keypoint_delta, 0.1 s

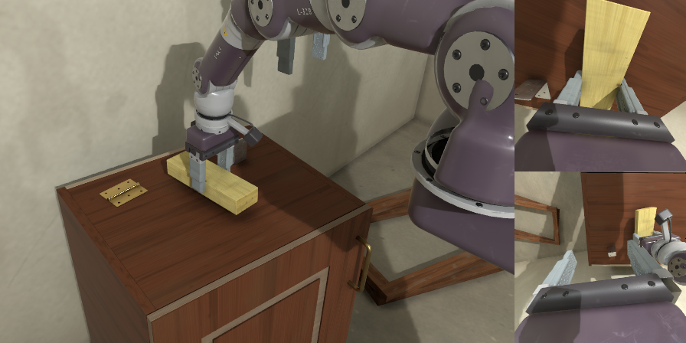R 98 355 910, 0 100 0, -67 0 -74, 94. L -72 579 835, -5 100 4, -67 0 -74, 60. Camera 628, 2 56 83, 100 -3 0

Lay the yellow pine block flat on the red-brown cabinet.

R500500500 L500516500507500509493500494
